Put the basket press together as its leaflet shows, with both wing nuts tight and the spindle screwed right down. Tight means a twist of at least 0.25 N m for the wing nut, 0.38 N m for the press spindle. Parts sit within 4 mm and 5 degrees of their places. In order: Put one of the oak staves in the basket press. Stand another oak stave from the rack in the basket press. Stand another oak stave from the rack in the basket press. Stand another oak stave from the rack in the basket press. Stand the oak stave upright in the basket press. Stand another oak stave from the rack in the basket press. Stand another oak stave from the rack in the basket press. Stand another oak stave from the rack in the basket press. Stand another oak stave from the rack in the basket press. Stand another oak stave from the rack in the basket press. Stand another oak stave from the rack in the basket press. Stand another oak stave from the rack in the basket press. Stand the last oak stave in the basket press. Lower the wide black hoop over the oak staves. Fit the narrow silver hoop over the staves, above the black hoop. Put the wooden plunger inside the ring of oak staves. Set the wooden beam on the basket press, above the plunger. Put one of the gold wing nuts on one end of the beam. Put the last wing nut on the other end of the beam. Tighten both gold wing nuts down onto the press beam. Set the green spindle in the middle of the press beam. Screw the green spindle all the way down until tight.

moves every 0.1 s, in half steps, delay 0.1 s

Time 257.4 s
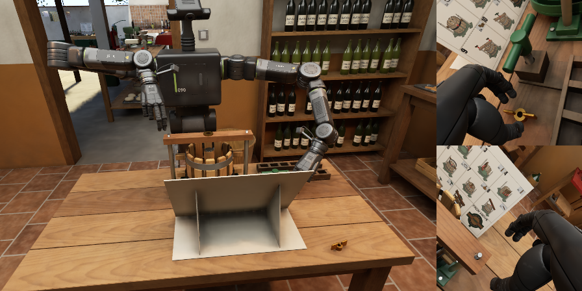C527 R438586469499600500540501408066t515506624i523587626m506587625r490540566l478539559e347535508 L576654473487598512567500574036t515479625i524428625m506428625r490460566l479461559e598564547

R389490485500466500500
R390488482498466501500
R391486480498468501500
R391486478498470501500
R385488480501478502500
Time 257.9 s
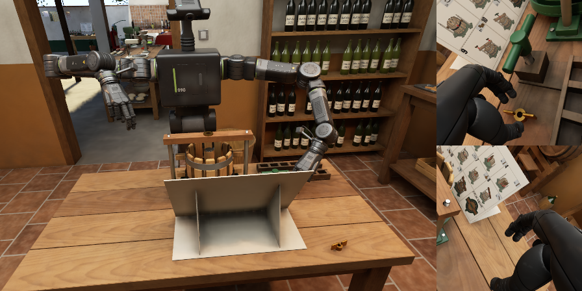C527 R410583464500600499564500424066t515506624i523587626m506587625r490540566l478539559e331548531 L576654473487598512567500574036t515479625i524428625m506428625r490460566l479461559e598564547

R384488483501486502500
R387488484
R391488484
R406490485
R426492486
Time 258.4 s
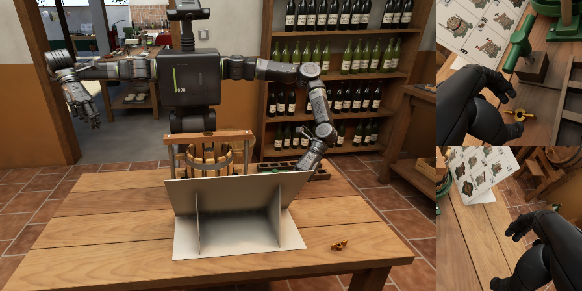C527 R381580460499600499571500429066t515506624i523587626m506587625r490540566l478539559e328553541 L576654473487598511567500574036t515479625i524428625m506428625r490460566l479461559e598564547

R458494491
hold
hold
hold
hold
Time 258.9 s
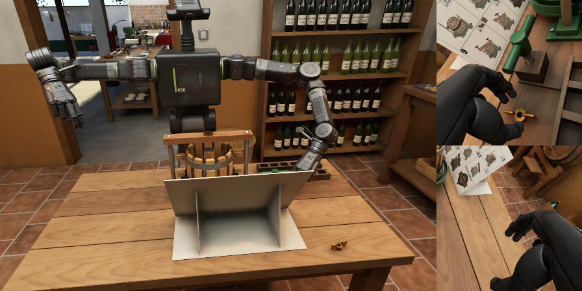C527 R374580458499600500571500429066t515506624i523587626m506587625r490540566l478539559e327554542 L576654473487599512567500574036t515479625i524428625m506428625r490460566l479461559e598564547

hold
R502500499
hold
hold
hold
L497518499500502500500
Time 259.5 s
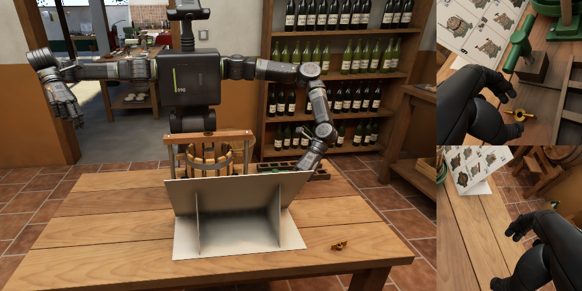C527 R374580458499600500571501429066t515506624i523587626m506587625r490540566l478539559e327554542 L576654473487599512567500574036t515479625i524428625m506428625r490460566l479461559e598564547

L497534497500506500500
L496542495
L499536496
L497522499
hold
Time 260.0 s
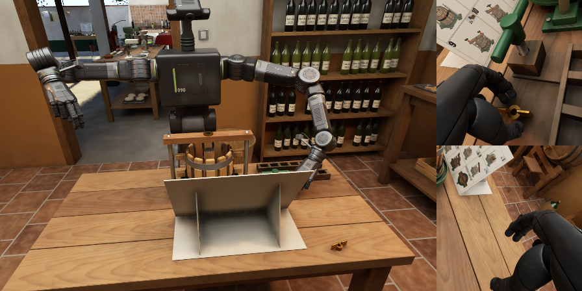C527 R374580458499600500571501429066t515506624i523587626m506587625r490540566l478539559e327554542 L575662473487598512569500572036t515479625i524428625m506428625r490460566l479461560e596569543

hold
hold
L500500500t500496500i500503500m500502501
Lt500494500i500505500m500504501
L498502501i500505500m500504500
Lt500495500i500505500m500506500
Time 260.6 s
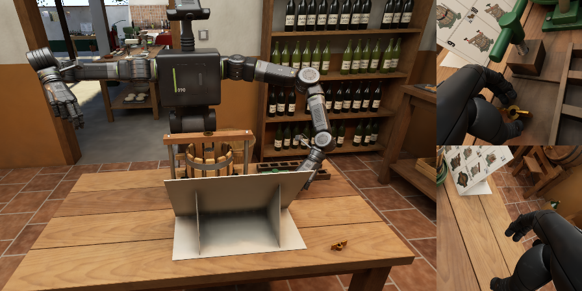C527 R374580458499600500571500429066t515506624i523587626m506587625r490540566l478539559e327554542 L575662472487599512569500572029t515475625i524431625m506430626r490460566l479461559e596569543

Lt500495500i500505500m500506500
Lt500495500i500505500
Lt500495500i500505500m500505500
Lt500495500i500506500m500505500
Lt500500499i500501500m500505500
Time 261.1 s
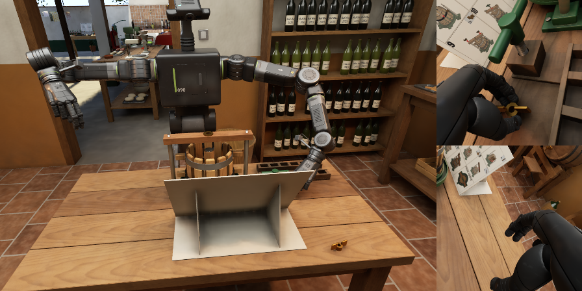C527 R374580458499600500571500429066t515506624i523587626m506587625r490540566l478539559e327554542 L574662472487599511569501572017t515469625i524438626m506437625r490460566l479461559e596569543

Lt501494498i499503499m500502499
Lt502486495i498505497m500505497r500499498l500500498
L503500501t502478493i498509497m500507496r500500497
L501480502t502479493m500508497r500500497l501500497
L501458502i499510497r500500497
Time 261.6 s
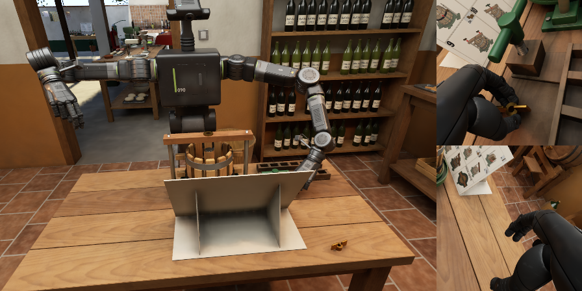C527 R374580458499600500571501429066t515506624i523587626m506587625r490540566l478539559e327554542 L575662473487599512569500572013t515466624i524439625m506438625r490460564l478461558e596568543

L498448501t501485495i499509497r500500497l501499498
L500454500t501488496i498508497m499507497r500500497l501499498
L500470500t501486495i498508497m499508496r500500497l500500498
Lt501483494i498509497m499509496l500500498
Lt501481494i498510497r500499497l500500498
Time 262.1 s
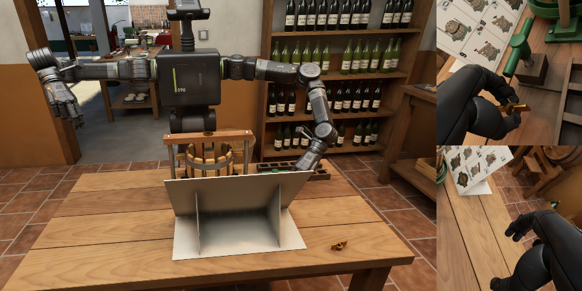C527 R374580458499600500571500429066t515506624i523587626m506587625r490540566l478539559e327554542 L575652473488599512569500572013t515467624i524439625m506438625r490460559l479460554e598564547

Ll500499498
hold
Lr499499499l500499499
L499480498
L500450494
L496418491r500499499l500499499
